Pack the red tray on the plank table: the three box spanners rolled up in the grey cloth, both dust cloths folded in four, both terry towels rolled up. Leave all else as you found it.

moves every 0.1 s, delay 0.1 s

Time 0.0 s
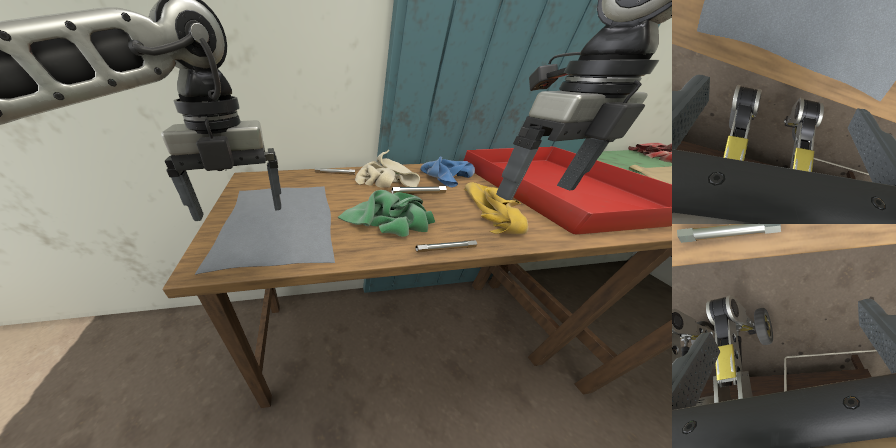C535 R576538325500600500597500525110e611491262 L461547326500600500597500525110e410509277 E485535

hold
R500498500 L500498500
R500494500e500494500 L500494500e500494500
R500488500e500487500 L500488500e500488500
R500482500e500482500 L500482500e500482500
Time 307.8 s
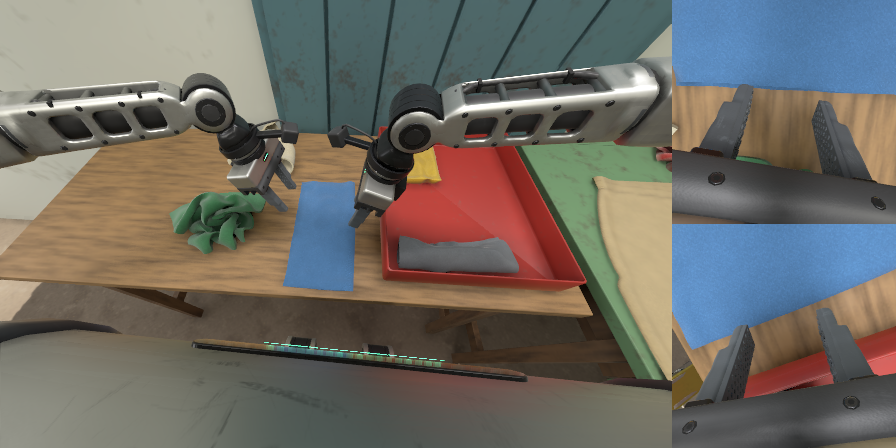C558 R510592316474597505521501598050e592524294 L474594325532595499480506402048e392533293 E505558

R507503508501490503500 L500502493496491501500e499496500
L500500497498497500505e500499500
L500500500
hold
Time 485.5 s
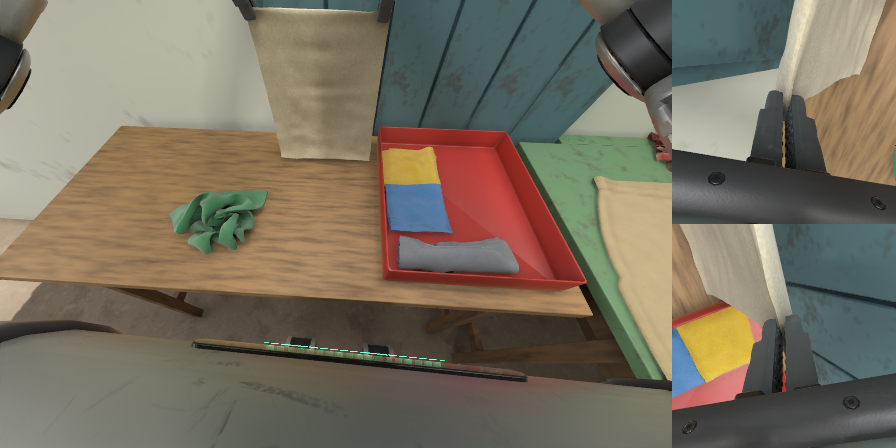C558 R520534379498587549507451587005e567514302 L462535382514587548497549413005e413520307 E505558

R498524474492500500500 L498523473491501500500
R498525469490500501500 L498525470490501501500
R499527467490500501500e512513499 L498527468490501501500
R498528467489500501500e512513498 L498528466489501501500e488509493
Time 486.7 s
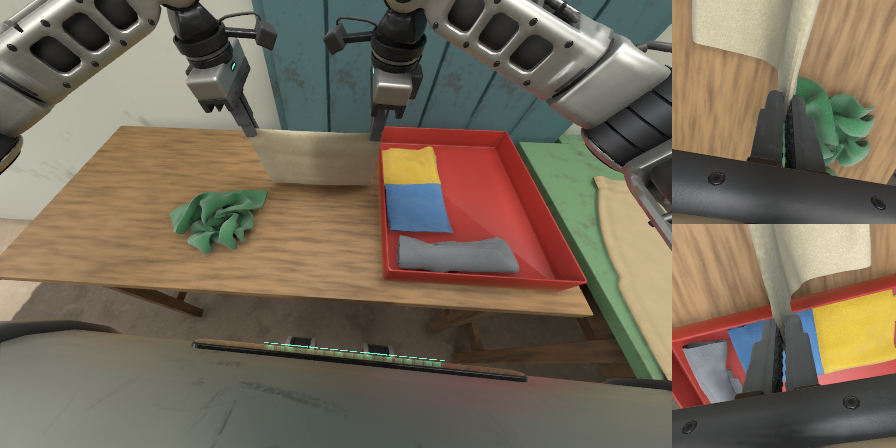C558 R518569340495600508507493599005e580532299 L459569344512599506494506400004e399535298 E505558

R498527467489499500500 L498527468490501501500
R498527468490500500500 L498527468490501500500
R498527468490500501500 L498527467490501500500
R498527468490500501500 L498527468489500501500
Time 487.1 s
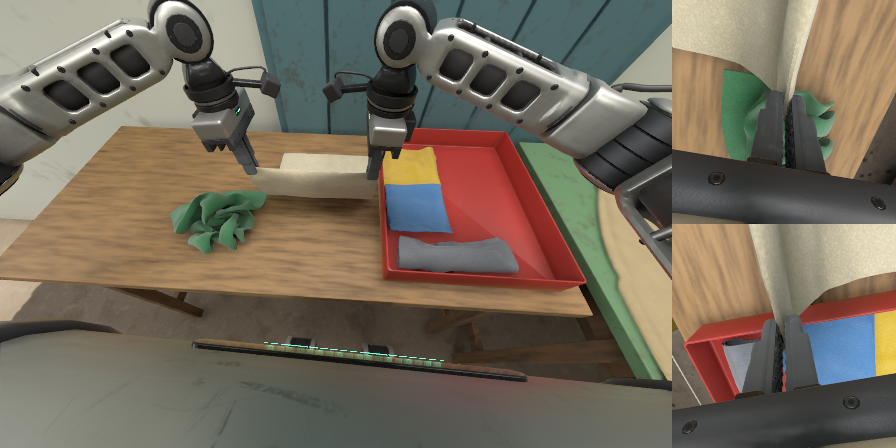C558 R517580326495600492506509599005e582540297 L458580330510599491493491401004e395540294 E505558

R498528469489500501500 L498528470489500501500
R498530472488499501500 L498530472488501501500
R498532475487499501500 L498532474488501500500
R499531479487500500500 L499531479487501500500
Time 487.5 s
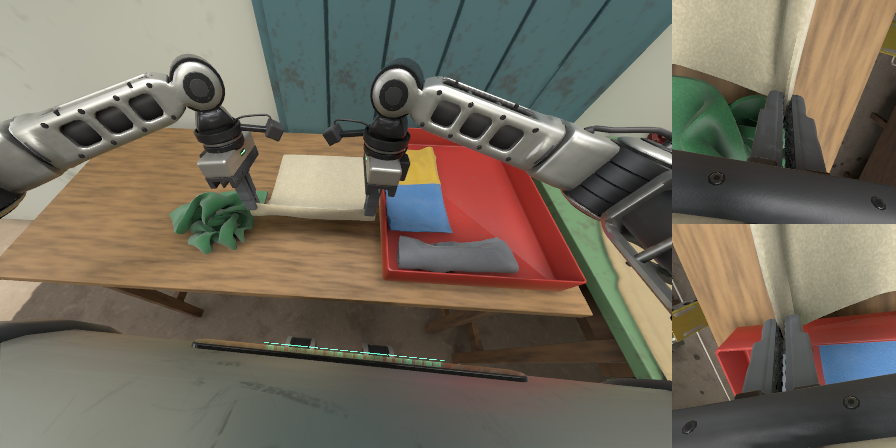C558 R516593313493597476506524597005e584549294 L457593317509596475492475403004e393545290 E505558

R499528483486500501500 L499528483486500501500
R499523489485500501500 L499523489485501501500
R500520494484499501500 L500520494484501501500
R500516499484499501500 L500516499484501501500
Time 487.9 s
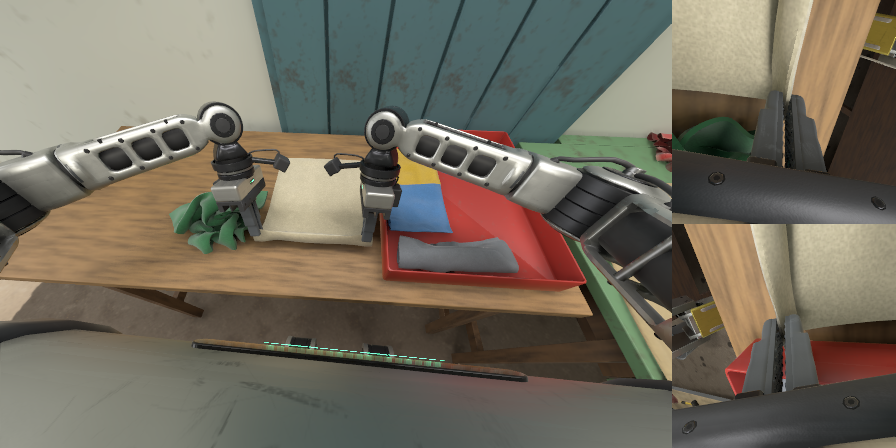C558 R515603306492591459505541591005e581556292 L457603310508590458492459409004e396551290 E505558

R501513503484500501500 L500513503484501501500e521507514
R501510506484500501500e478499508 L500510506484501501500e523502517
R500508507485499501500e477494510 L500507508485501501500e524500517
R500504505491499500500 L500504505491500501500e516500512
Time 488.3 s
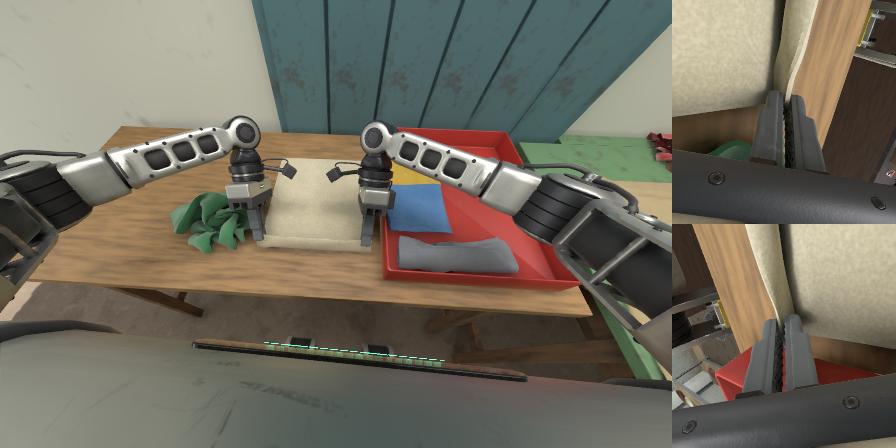C558 R516610306491576436503564576005e573559293 L457610310506576435491436424004e404555295 E505558

R500501502497500500500 L500501502497500501500
hold
L500500500
hold
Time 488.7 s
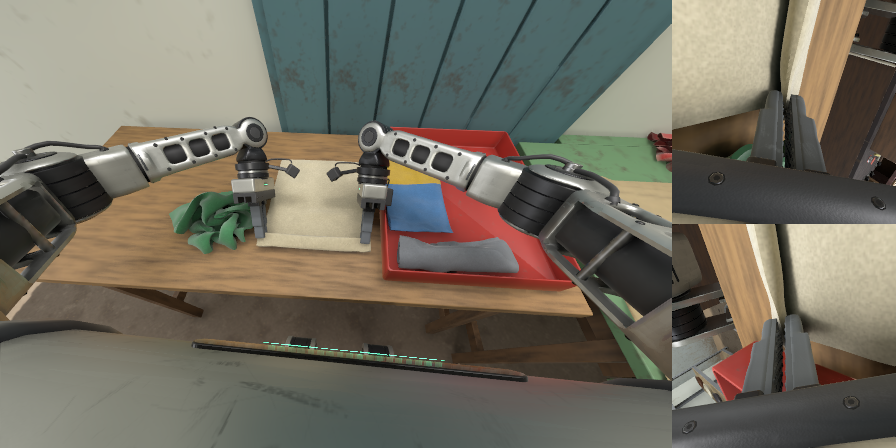C558 R515611308491571430503570571005e569557295 L457611312505570429492429430004e408554298 E505558

L500499500
R500499501499500500514 L501497501500500500514e500495503
R500498501499500500511 L501498501500501500512
hold
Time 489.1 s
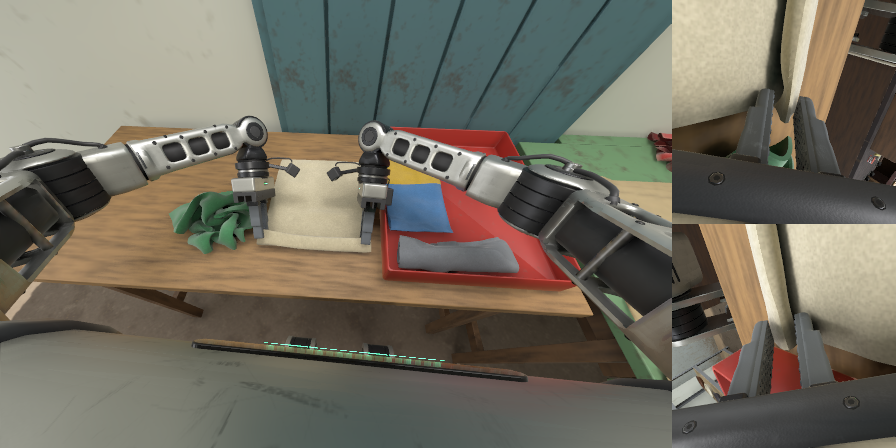C558 R516611308491570430503571570019e569557295 L457610312505570429492430430018e408553298 E505558

L500500500500500500497
L500500500500500500492
hold
L500500500500500500509
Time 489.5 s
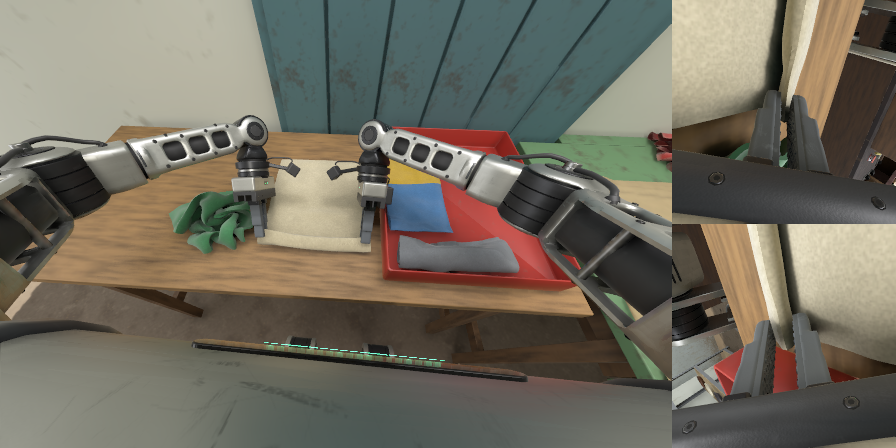C558 R515610308491570430503571570016e569557295 L457610312504570429491429430007e408553299 E505558

hold
hold
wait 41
R500500501 L500500501
R500500505 L501499505
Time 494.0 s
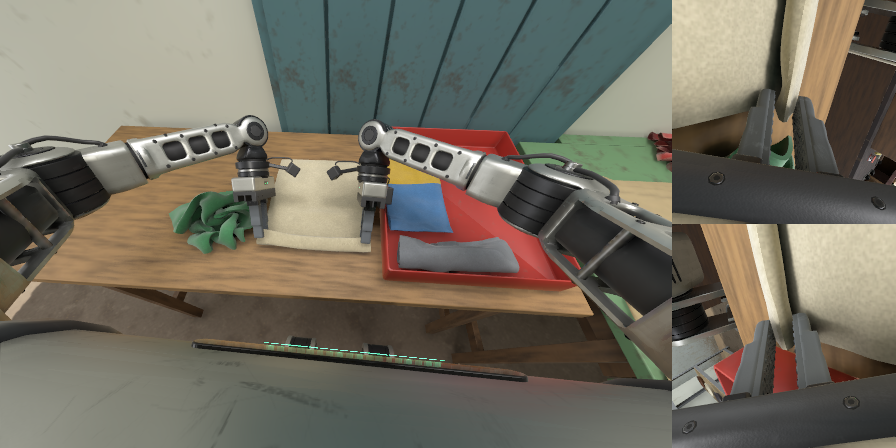C558 R515610308491570430503571570016e569557295 L457610312505570429491429430016e408553299 E505558

R500498509 L501498509e506494506
R501497512501500500500 L501497512501500500500e506491507
R501495513503500500503 L501496514503500500503e504491505
R501492514508500499500 L501492514507499499500e498491503
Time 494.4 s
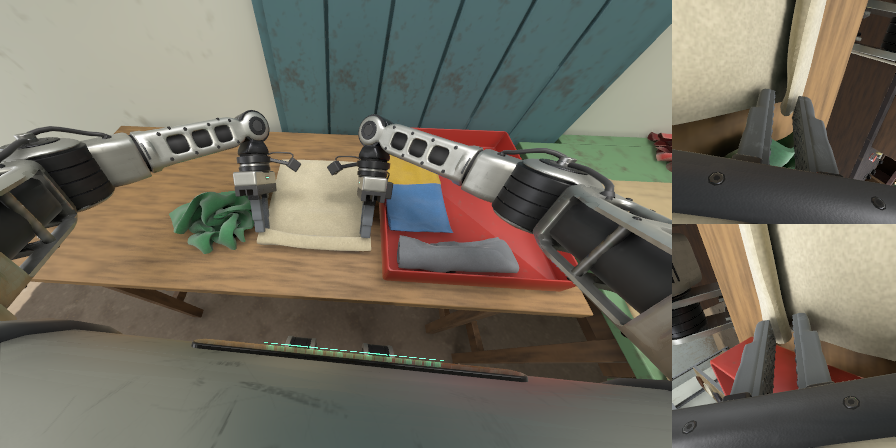C558 R516610312491571430503570571016e567556296 L458610316505571430491430429016e410551301 E505558

R501488513512500499503 L500488512512499499503e489487499
R500488507514500499500 L500488506514499499500
R500490500514501499503 L500490500514499499500
R500491497514501499500 L500491498514500500500
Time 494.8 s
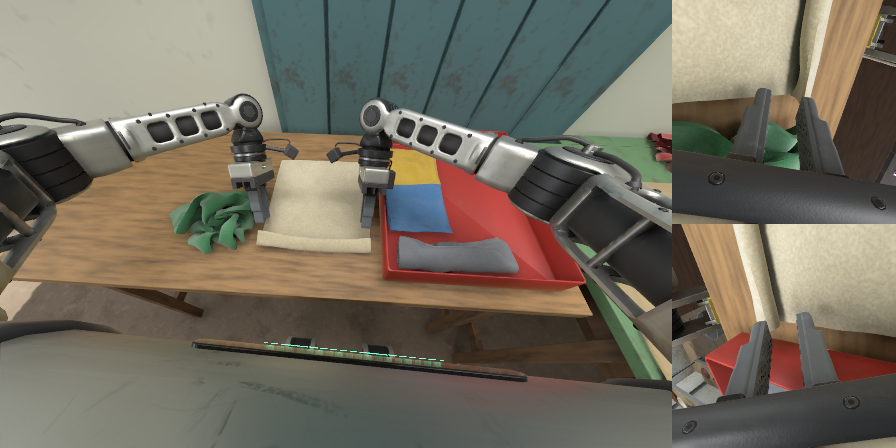C558 R516605316492582443504557582024e570552297 L458605320507582443491443418022e407547300 E505558

R500491498514500499500 L500491498514500500504
R499494496515500499500 L500494495515499499500
R499497493516501499504 L499497493516499499500
R500498491516501499500 L499498491516499499500
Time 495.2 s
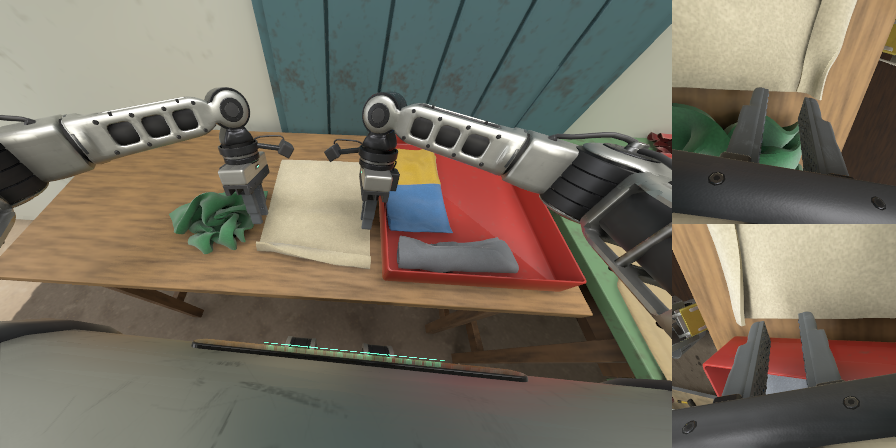C558 R516602314493593463505537593028e579550295 L458602318508592462492463408026e398543296 E505558

R500498491516500499500 L499498491516499499503
R500501492516500499500e514495496 L499501492516499499500
R499503492516500499500 L500503492516499499500
R500504493516500499500 L500504493516499499500
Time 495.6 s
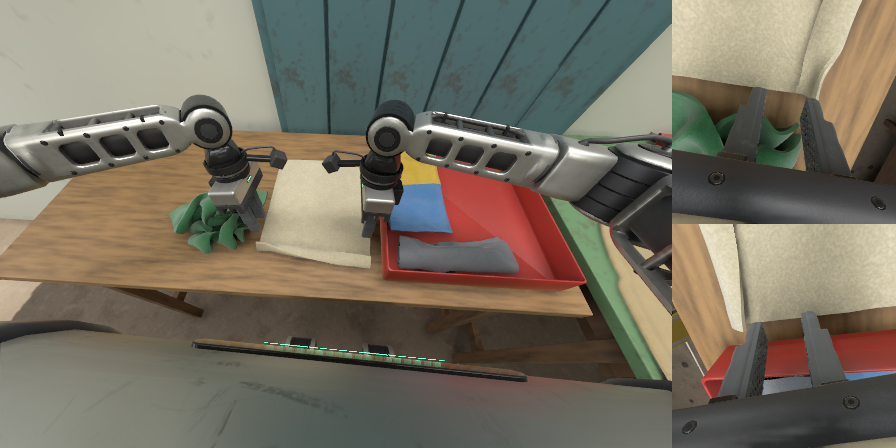C558 R516602311494599487506514599028e586548293 L457602315509599486493486401029e390541289 E505558

R500504493515501499503 L499504493516499499500
R499505494514501500500 L499505494514500499500
R499506495513500500500 L500506495512500499503
R500507496512500499500 L500507496511499499500
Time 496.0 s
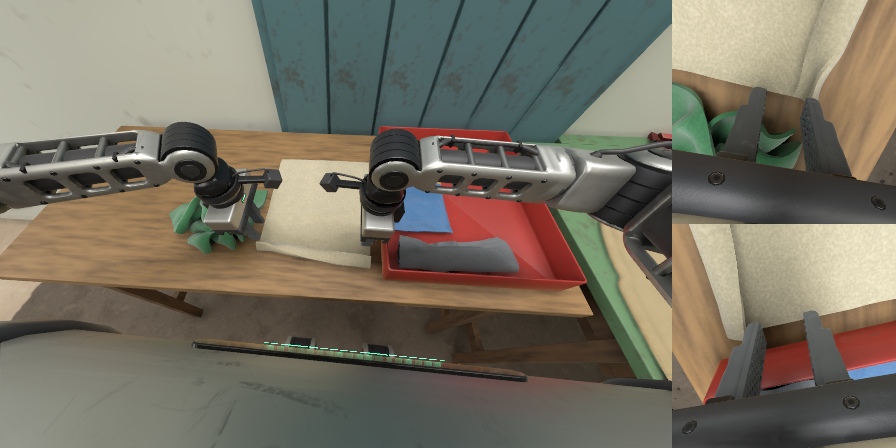C558 R515604308495599509507492599031e589548291 L457604312511599508494509401029e385541282 E505558

R500507496510500499500 L500507496511499499500
R500504497506500499500
L500501499503500500500
hold
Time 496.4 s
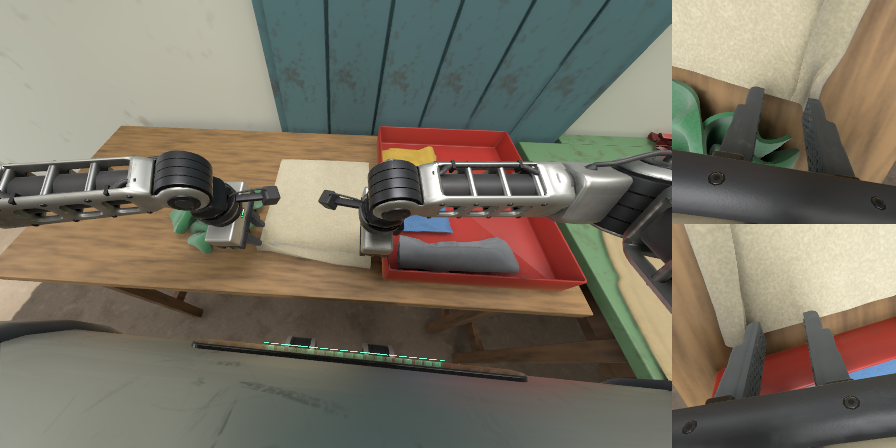C558 R515606307497598521507479598031e589550291 L457606311512597520495521402032e383542278 E505558

hold
hold
hold
R497498489502500501497 L503495497499500500497
R495497478503500501500 L505492493
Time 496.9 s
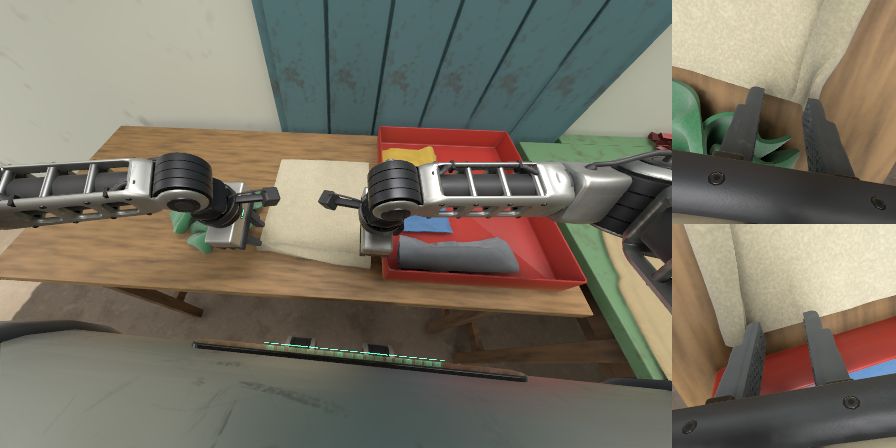C558 R515606306497598521507479598031e589550291 L457606310512597520495521402032e383542278 E505558

R495500475503500500497 L504495490499500500497
R497505479502500500500 L502502489500500500497e500498500
R499510485 L500511492500500500497
R500512491 L500517495
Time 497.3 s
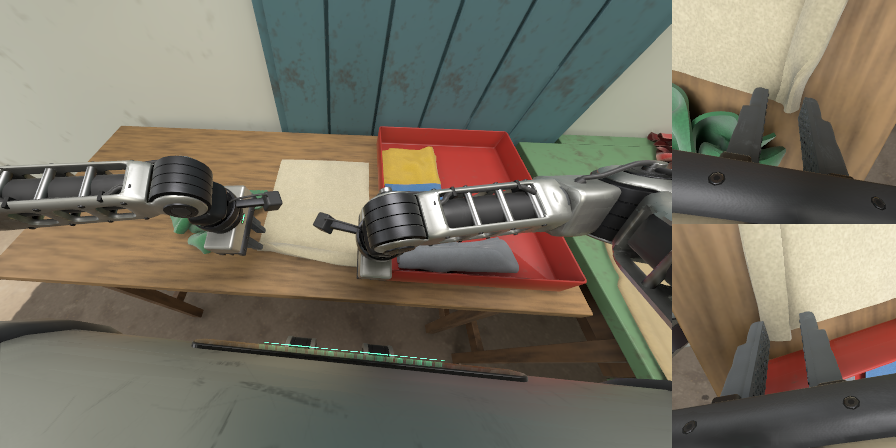C558 R514607297496597525507476597025e588553290 L459605306512597520495521402024e383542279 E505558

R500513497 L499518498
R500511499 L500515499
R500510500500500500503 L500512500
R500509500500500500497 L500509500500500500497
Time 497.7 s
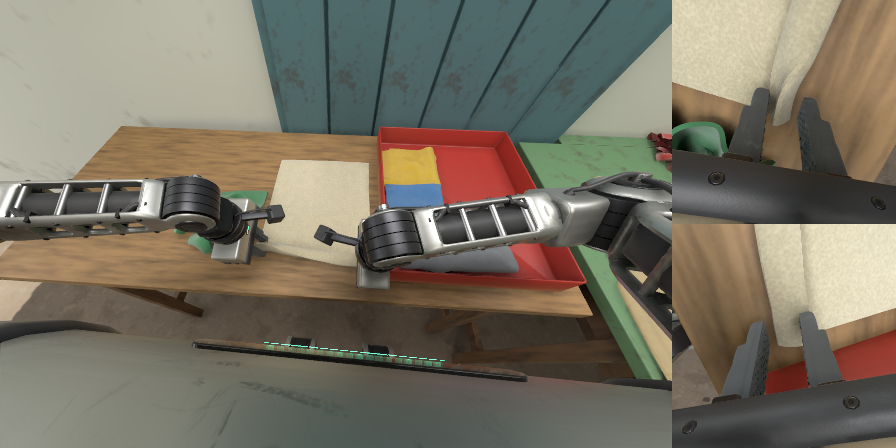C558 R514612295496597525507476597025e588556289 L459612305512597520495520402024e383544278 E505558

R500506499500500500497 L500506498
R500502497500500500497 L500503496500500500497
R499501496 L499501496
R499501496500500500497 L499501496500500500497
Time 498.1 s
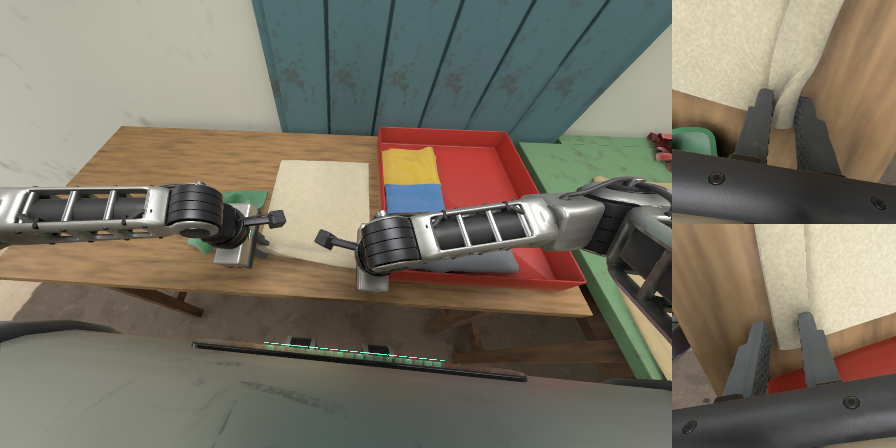C558 R514614294496597525507476597023e588557288 L459614305512597520495521402019e383545278 E505558

R500500497
R500500499500500500497 L500501498499500500497
hold
R500500500500500500497 L500501500500500500497
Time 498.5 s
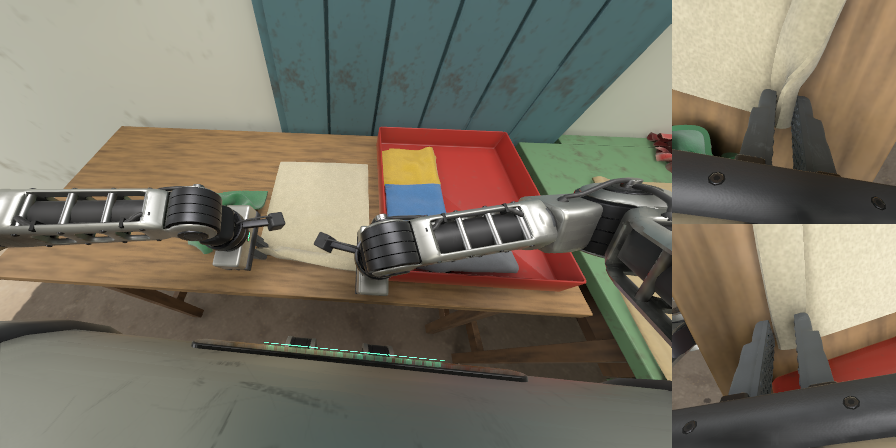C558 R513614294496597525507476597018e587558288 L458614304512597520495520402014e383545277 E505558

hold
R500500500500500500497 L500501500500500500497
hold
R500501500500500500497
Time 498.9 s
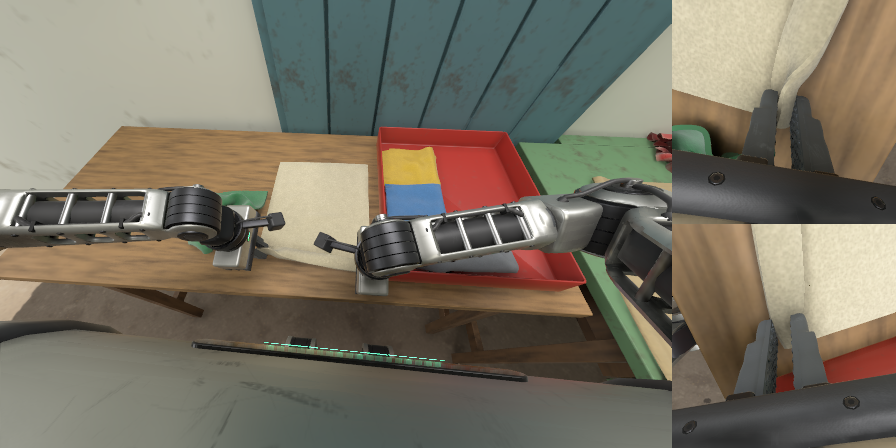C558 R513614294496597525507476597013e587558288 L459614304512597520495521402012e383545277 E505558

hold
R500501500500500500497
hold
R500500500500500500497
